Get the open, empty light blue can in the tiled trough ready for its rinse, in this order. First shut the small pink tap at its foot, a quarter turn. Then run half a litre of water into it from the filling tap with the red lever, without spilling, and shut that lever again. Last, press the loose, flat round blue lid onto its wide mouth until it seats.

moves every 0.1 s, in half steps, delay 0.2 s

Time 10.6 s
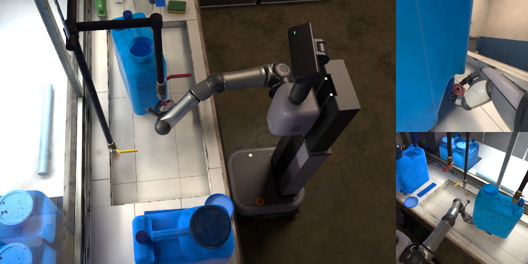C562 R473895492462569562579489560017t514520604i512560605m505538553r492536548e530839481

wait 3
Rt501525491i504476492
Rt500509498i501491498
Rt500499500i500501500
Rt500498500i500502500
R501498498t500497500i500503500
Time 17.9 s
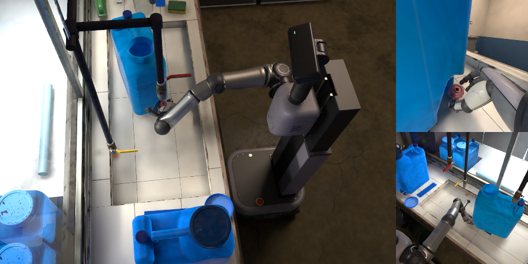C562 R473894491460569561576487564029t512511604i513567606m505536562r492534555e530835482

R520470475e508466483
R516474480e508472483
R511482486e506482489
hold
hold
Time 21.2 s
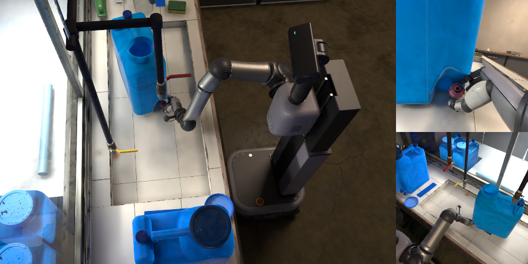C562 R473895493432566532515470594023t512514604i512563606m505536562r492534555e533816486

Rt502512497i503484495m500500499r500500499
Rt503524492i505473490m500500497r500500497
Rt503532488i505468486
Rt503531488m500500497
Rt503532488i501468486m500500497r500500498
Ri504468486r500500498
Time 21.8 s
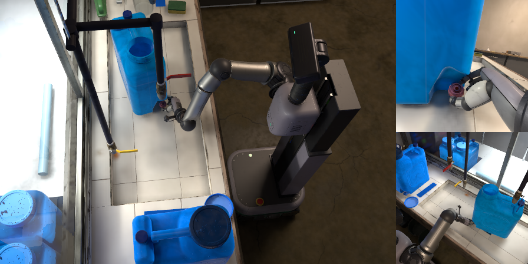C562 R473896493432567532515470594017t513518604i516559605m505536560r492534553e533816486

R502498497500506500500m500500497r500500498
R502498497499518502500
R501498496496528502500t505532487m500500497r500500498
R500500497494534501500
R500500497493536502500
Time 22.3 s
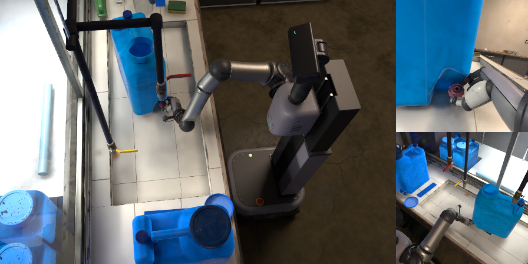C562 R473895493434566535520471593017t511519604i512559605m506537555r492534550e533817486

R500500497493536502500m500501499r500501498
R501500498495530503500
hold
Rt510531488r500501499
R502500501
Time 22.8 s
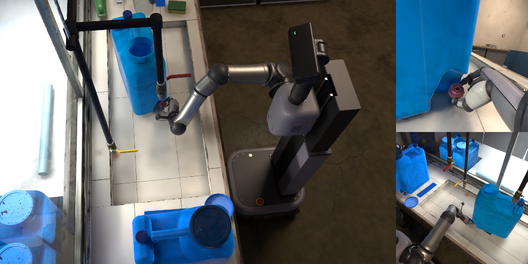C562 R473895492443568547543476587016t507520603i513559605m505537553r492535547e531823484

hold
R502500501500502500500t512531488r500501500
R502500501500504500500
R500500500498516503500
R498498499495528503500
R498498499492538507500
R498500499492538507500
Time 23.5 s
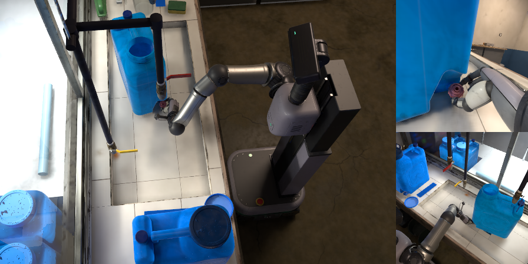C562 R473895492444568548545476586016t508520603i513559605m505537553r492536547e531824484

R500500500495528506500t513531488
R503500500498516503500
Rt511534485i506471487
Rt499516494i502488495
Rt497512496i502491497
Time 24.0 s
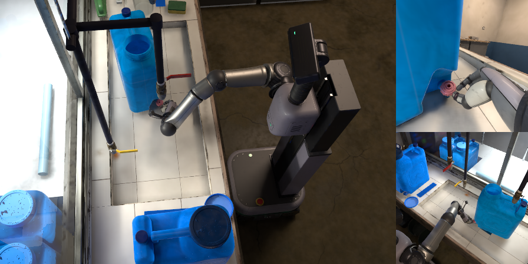C562 R473896493454569556564482575000t518534600i515540599m506537553r492536547e530831483

R501498498t493489505i498513505m500499509r500498509
R510488497t495482503i498521504
R526472490t497478502i498525503
R544454484m500500502
R560438476m500500501
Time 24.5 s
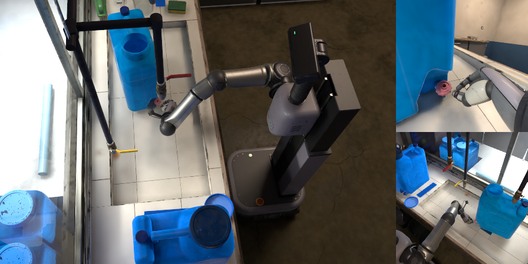C562 R473895493454569556564482574003t514528604i513550604m506536559r492534553e530831483

R566436476t500496500
R557444479e524432499
R540460486e520452491
R522478492
hold
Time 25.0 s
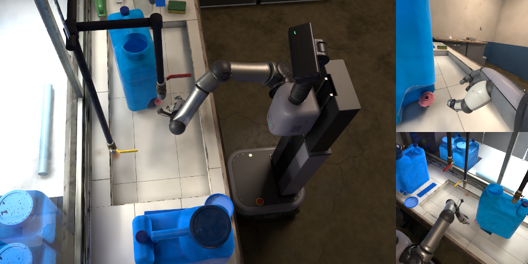C562 R484884488453568556564483575028t513511604i512567605m506536562r492534556e534816484

hold
hold
hold
Rt500498501i501503501m499500504
Rt500491501i502510501m499503517r500498511
Rt500484500i504514500m498520535r499507532
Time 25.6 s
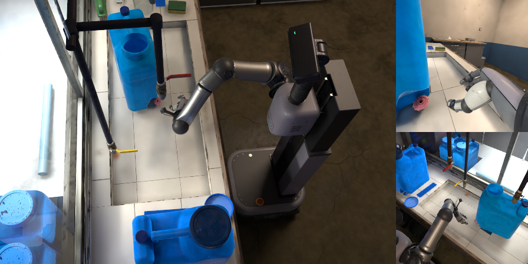C562 R486881487454569556564482574028t513511604i512567605m506536562r492534556e535813483

Rt500482499i504518499m498546538r497538545
Rt500486498m499545525r498553535
Rm500535509
Rm500517500r500527501
hold
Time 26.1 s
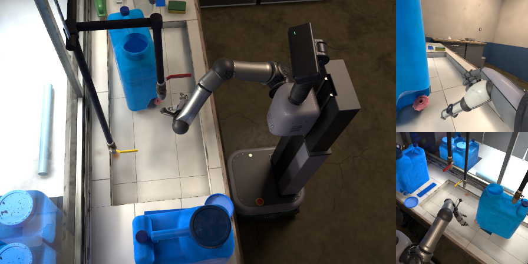C562 R486882487454569556564482574081t513490604i517588604m503582606r489578604e535813483

Rr500506499
hold
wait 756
R503484500504494501500t500512501i500489501m500492500r500493500
R504470501510486500500t500517501i500484501m500487500r500488500
R508450503514474501500t500515501m500487500
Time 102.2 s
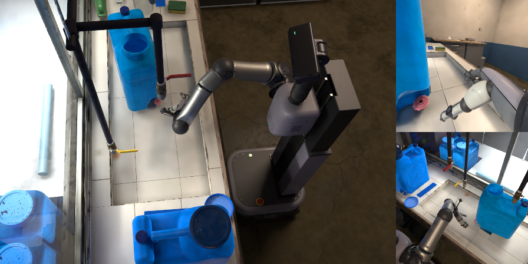C562 R486882487454569556564482574081t513489603i517589604m503589605r489590602e535813483

R511436506520468501500t500512500i501488500m500488500r500489500
R511426506522462502500t500506500i501495500m500489500r500489500
R511424506524462502500t500505500i500495500m500495500r500490500
R509422507524460502500t500501500i500499500r500495500
R511422509524460502500t500507500i500495500m500499500r500498500
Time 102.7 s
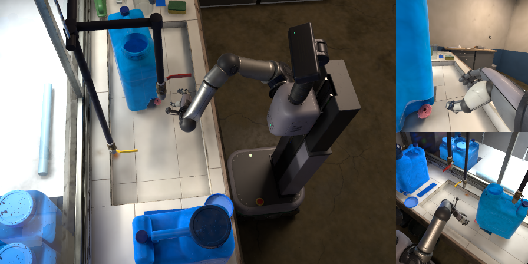C562 R487871488443562554550474583050t513508604i518569605m503572605r489574602e540804484

R511422509524460502500t500501500i500499500m500498500
R511422509524462502500t500507500i500496500m500497500
R508420509522460505500t500498500i500501500m500499500
R506418512518458507500
R502416517508456509500i500502500
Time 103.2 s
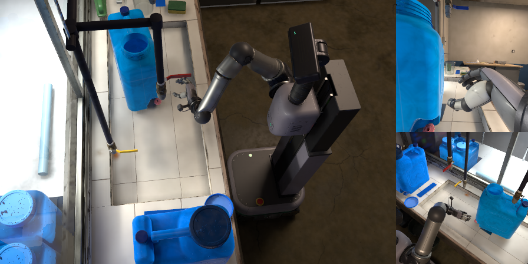C562 R489852490426552543522458588040t513514605i518565605m503568605r489568602e554787487

R501416521501456511500
R500420523492458514500
R497426523485460516500
R493430525480462515500e564486615
R490432525478462515500e551508638
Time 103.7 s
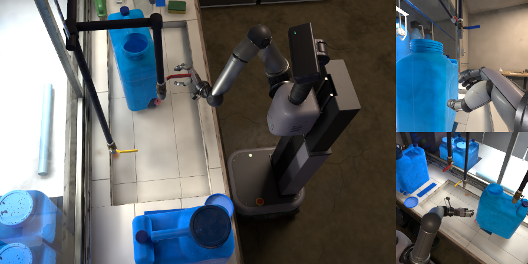C562 R488835493412544518496456590044t513511605i518567605m503568605r489568602e570777502

R487434526478462515500e531546676
R485436529479460517500e517588697
R481438533482460519500e509624694
R477440538485460522500e509644668
R472442542488462524500e512648635
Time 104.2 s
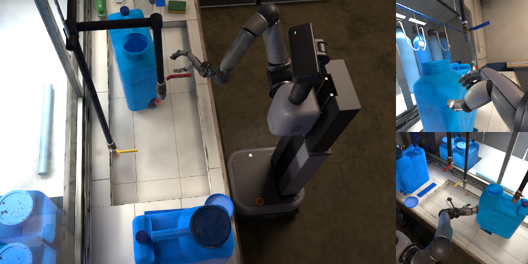C562 R486821497407535488476468592044t513511605i518567605m503568605r489568602e577782530

R467446545494462526500e513646605
R461450548500462526500e512638578
R456454552506462525500e509624556
R456458552518466519500e507596536
R457464548529472515500e504564521
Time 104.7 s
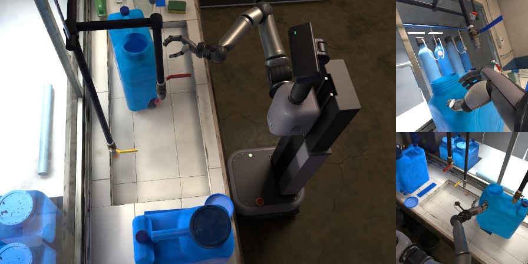C562 R479809506411518459455469584044t513511605i518567605m503568605r489568602e579812558

R463474540538482507500e500536510
R471482530543490501500e496514502
R476488524544496496500e494502498
R478490518545500495500e492496497
R479494517546502493500e489490494
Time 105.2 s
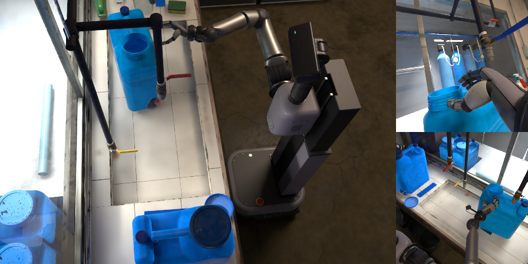C562 R471802515418521447444449565044t513511605i518567605m503568605r489568602e580825563

R479494517547502492500e489488494
R480494515547502492500e489488494
R479494514546502493500e483490492
R479496514546502493500e486488492
R479496514548500495500e486480489
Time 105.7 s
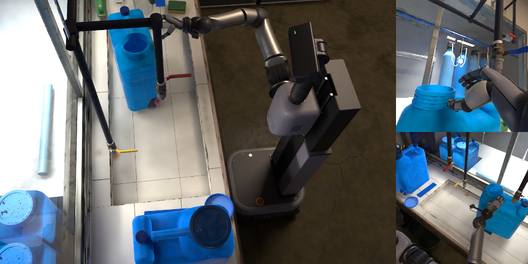C562 R466801520420542458441433545044t513511605i518567605m503568605r489568602e577823562

R479496514549500493500e490472487
R480494515547502492500
R480494515547502492500
R479494514546502493500e487472484
R479496514546502493500e484480485
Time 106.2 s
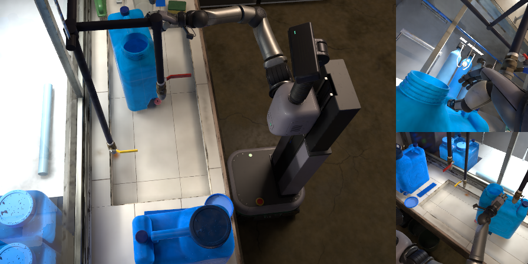C562 R461801524422558476438424520044t513511605i518567605m503568605r489568602e575818559

R479498514546502493500
R476502514546502493500
R472506513543500494500
R466516511529500495500
R465524508517500498500
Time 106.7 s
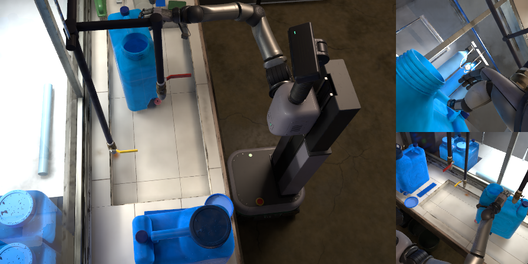C562 R456801529425566499434425495044t513511605i518567605m503568605r489568602e571813555

R475520503
hold
hold
hold
hold
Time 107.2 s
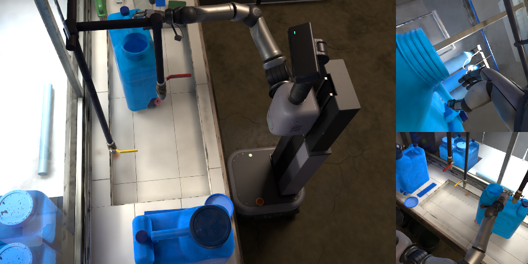C562 R450805531427567508432428484044t513511605i518567605m503568605r489568602e567810552

R501500498
R493506499
R479520501
R466530501
R459536503
R460536502
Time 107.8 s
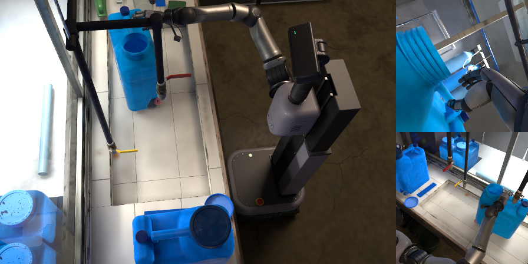C562 R449806531427567508432428484044t513511605i518567605m503568605r489568602e567810552

R465532503
R474524500
hold
R496504499
hold
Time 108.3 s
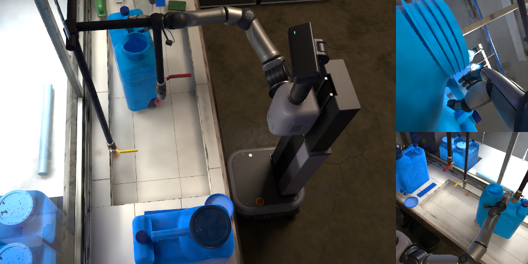C562 R441814532427568508432428484044t513511605i518567605m503568605r489568602e561811548

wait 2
Rt500509500i500492500m500492500r500492500
Rt500512500i500488500m500488500r500488500
Rt500512500i500488500m500488500r500488500
Rt500503500i500499500m500500499r500495500
Rt501509497i500496498m500499498
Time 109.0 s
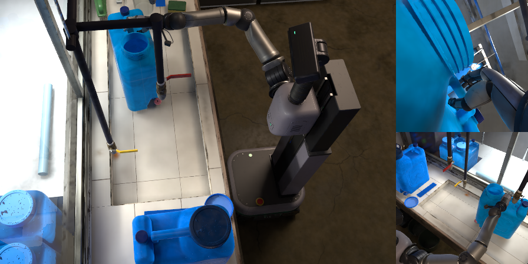C562 R440815532427567508432428484032t513517605i518561605m503562605r489562603e560811548

Rt502521492i499490496m501495497
Rt503527488i499484494m501491497r500498499
Rt502523490i499485495r501495498
Rt502524490i500483495m500487497r501492498
Rr501493498
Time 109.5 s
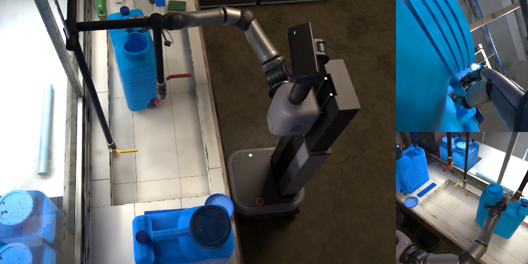C562 R439815532427567508432428484020t514527603i517556604m504561604r489559602e560811548

R507490495m500489497
R507482491
R508474486
R508466483
R511464483
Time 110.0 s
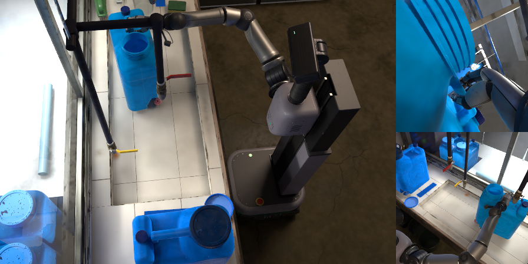C562 R439815532426567508432428484018t514526603i519554604m503558605r490557602e560811548

R510464485
R510472487
R507480491498500499500
hold
hold
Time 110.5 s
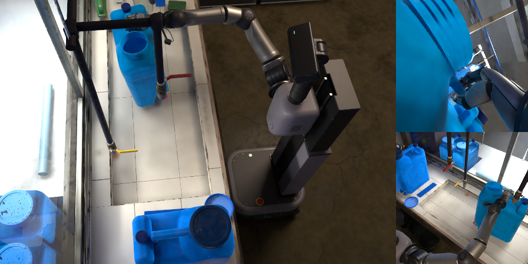C562 R440809530426567508432428484016t514526603i519553604m504557605r490556601e560808546

hold
hold
Rt501523491i498489496
hold
R509494495
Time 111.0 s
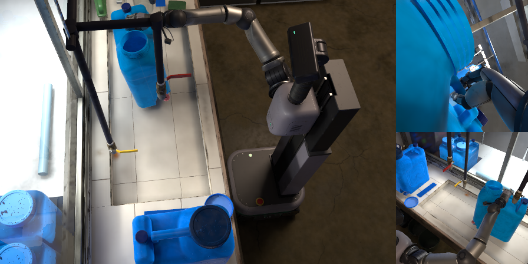C562 R440808529427567508432428484015t514527602i519552604m504557604r490555601e560808546

Rt501521492i499489496m500494498r500497500
R509494495i500490496
R507494495498500499500
R507494495i500489496
Rm500493497r501496499
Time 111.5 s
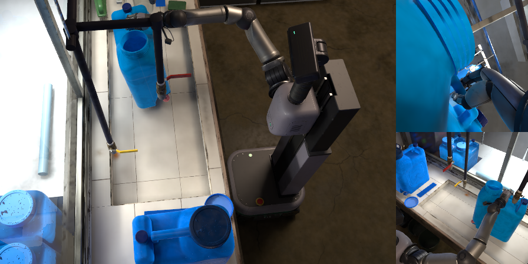C562 R441808529427567508432428484015t514527602i517553604m503557605r490555601e561808546

hold
R511496486499500502500
R520496465498500503500
R529496441497500508500e506520518
R535494423494498511500t501522491r500497500
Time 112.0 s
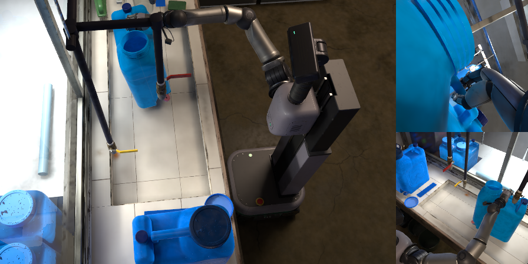C562 R441808529426567508432428485016t513527603i518552604m503557604r490555601e561808546

R539496416494498513500
R541494413494498513500
R543494411494498511500
R541494413495498509500t502522491i499489496r500495499
R541496413
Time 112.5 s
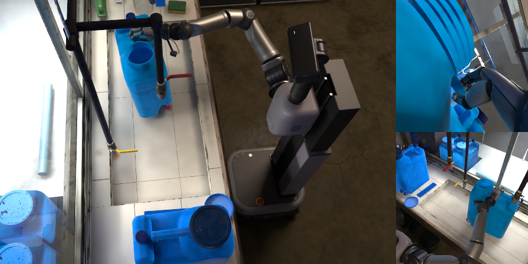C562 R447809514421561506439422486015t512527602i518552604m503557604r490556601e561812550

R541496413498498503500
R543496411
R543496411t502521492e483486479
R541496413
R541496413
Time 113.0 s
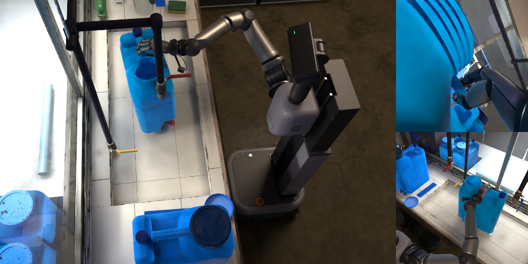C562 R456809494418558503442419487015t512527602i518552604m503557604r489555601e559810547

R541496413t502520493i499490497m501494498r501496499
R541496413500498500500
R543496414
R543496414t501519494i500491497m500494498
R540496422t501518494r500497499e481480457
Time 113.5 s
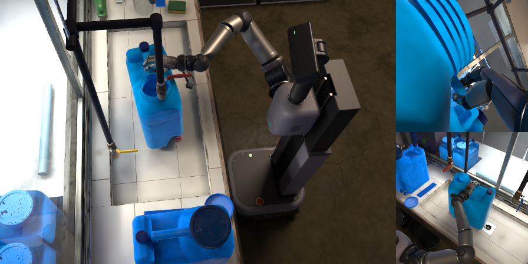C562 R463809477418558503443419487016t513526603i517553604m504557605r489555601e556806541

R534496432t502518494i500492497m500495498e483484461
R524496450
hold
hold
Rt502519494i499491497
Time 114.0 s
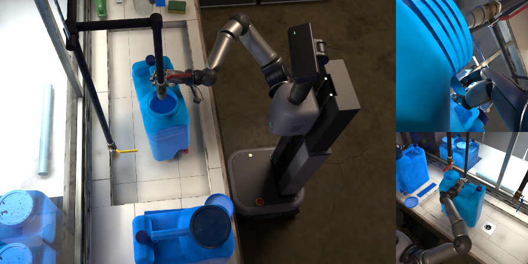C562 R470809460418558503443419487016t513526603i518552604m504556605r489555601e552801531

Rt502520493m500494498
hold
hold
hold
hold
